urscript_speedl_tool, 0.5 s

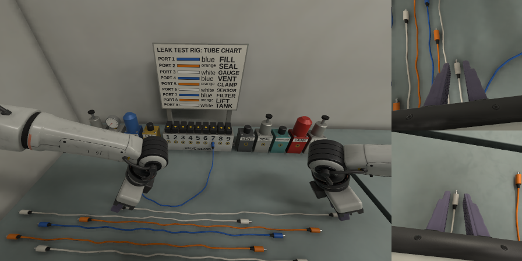R 418 480 239, 55 84 -2, -4 0 -100, 26. L -232 480 262, -55 84 3, 4 0 100, 26. Base. Head 0 38. Camera 519, 0 62 79, 100 0 0

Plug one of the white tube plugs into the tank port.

speedl(in_tool([-0.020, 0.000, 0.030, 0.01, 0.00, -0.01]), a=5) # right
rq_move(203) # right
speedl(in_tool([-0.019, -0.002, 0.030, 0.00, -0.01, 0.00]), a=5) # left
rq_move(203) # left
set_base([0.000, 0.000, 0.000])
set_head([0.00, 0.00])
